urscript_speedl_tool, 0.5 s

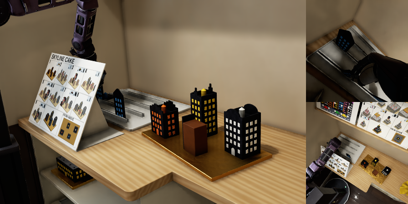R -281 379 1432, -25 94 -21, 73 33 60, 2, tips 13 30 104, 20 44 105, 6 44 106, -8 34 51, -18 33 46. Base. Camera 486, -2 31 95, 100 8 0

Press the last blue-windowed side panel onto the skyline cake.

speedl(in_tool([-0.001, -0.031, -0.090, -0.06, -0.04, -0.15]), a=5)
rq_move(255)
set_thumb([0.000, 0.000, 0.000])
set_index([0.000, 0.000, 0.000])
set_middle([0.000, 0.000, 0.000])
set_ring([0.000, 0.002, -0.002])
set_little([-0.002, 0.002, -0.003])
set_base([0.000, 0.000, 0.000])
